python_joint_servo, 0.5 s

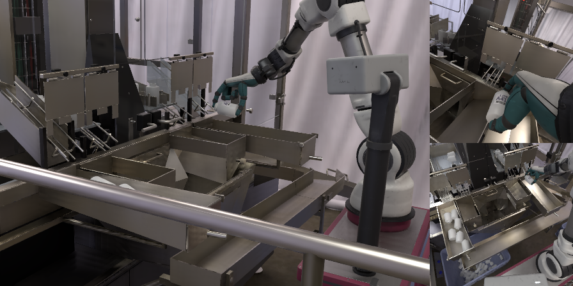R joints 9 20 -30 111 80 52 -91, 820 -283 112, 18 30 -93, 97 9 22, 47, tips 16 6 124, 15 90 126, 6 45 63, -10 43 55. Camera 71 1223 441, 45 -86 -26, -88 -47 3
arm.servo_j([0.150, 0.341, -0.532, 1.938, 1.393, 0.909, -1.591])
arm.gripper.move(0.047)
arm.move_thumb(0.016, 0.006, 0.124)
arm.move_index(0.015, 0.090, 0.126)
arm.move_middle(0.006, 0.045, 0.063)
arm.move_ring(-0.010, 0.043, 0.055)

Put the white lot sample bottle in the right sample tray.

arm.servo_j([0.256, 0.516, -0.545, 1.904, 1.510, 0.947, -1.646])
arm.gripper.move(0.032)
arm.move_thumb(0.017, 0.029, 0.122)
arm.move_index(0.017, 0.068, 0.124)
arm.move_ring(-0.010, 0.042, 0.056)
